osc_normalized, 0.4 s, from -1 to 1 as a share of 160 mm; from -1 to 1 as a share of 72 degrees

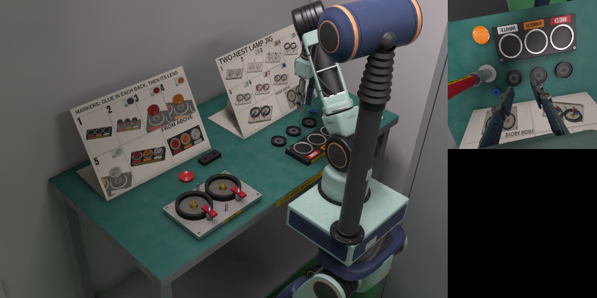R 429 -308 979, -1 2 -100, -11 99 2, 44. Base. Camera -610 1094 2055, 58 -56 -60, -69 -72 1

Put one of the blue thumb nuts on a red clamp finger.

[0.145, -0.488, -0.236, 0.001, -0.003, -0.188, 0.35, 0.000, 0.000, 0.000]
